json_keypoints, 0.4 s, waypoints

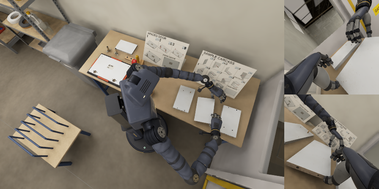R 551 -189 61, 25 37 -90, 49 75 44, 62, tips 14 6 124, 21 83 125, 4 83 125, -13 83 122, -27 86 109. L 676 -47 62, 22 -39 -89, -42 79 -45, 60, tips 15 -8 125, 21 -82 125, 4 -83 125, -12 -83 122, -27 -85 109. Base. Camera 62 -346 1282, 1 41 -91, 96 -27 -11
{"right": {"points": [521.5, -233.1, 168.8, 531.2, -219.9, 43.0, 571.4, -158.5, 79.2], "thumb": [14.5, 6.2, 124.5], "index": [20.7, 83.1, 125.2], "middle": [4.1, 83.1, 125.1], "ring": [-12.7, 83.3, 121.8], "little": [-27.5, 85.9, 108.9]}, "left": {"points": [648.9, -0.1, 169.1, 659.0, -15.3, 44.0, 692.7, -78.0, 79.7], "thumb": [14.7, -8.1, 124.5], "index": [21.0, -82.4, 125.5], "middle": [4.1, -83.0, 125.1], "ring": [-12.4, -83.0, 121.6], "little": [-27.3, -85.0, 109.0]}, "base": [0.0, 0.0, 0.000]}

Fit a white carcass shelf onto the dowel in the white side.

{"right": {"points": [498.6, -214.4, 214.3, 513.6, -193.2, 92.8, 544.6, -145.4, 121.8], "thumb": [16.1, 29.4, 122.3], "index": [20.7, 83.3, 125.2], "middle": [4.1, 83.3, 125.1], "ring": [-12.7, 83.1, 121.8], "little": [-27.7, 86.3, 108.8]}, "left": {"points": [626.1, 13.5, 214.2, 638.7, -9.8, 93.0, 665.5, -58.8, 121.5], "thumb": [29.2, -22.2, 123.4], "index": [21.0, -82.8, 125.6], "middle": [4.1, -82.9, 125.0], "ring": [-12.4, -82.8, 121.6], "little": [-27.4, -85.9, 108.9]}}
